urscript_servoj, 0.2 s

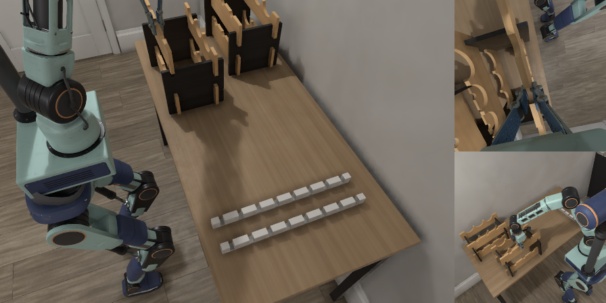R joints -39 22 14 100 -7 58 145, 344 366 1005, 1 0 -100, -100 0 -1, 11. Torso joints 342. Base. Camera 205 -662 1642, 22 56 -80, 93 -36 1
servoj([-0.6761, 0.3842, 0.2398, 1.7452, -0.1148, 1.0196, 2.5269])
rq_move(234)
set_torso([0.342])
set_base([0.000, 0.000, 0.0000])

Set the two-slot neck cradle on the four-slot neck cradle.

servoj([-0.6811, 0.4024, 0.2343, 1.7696, -0.1227, 0.9727, 2.5337])
rq_move(254)
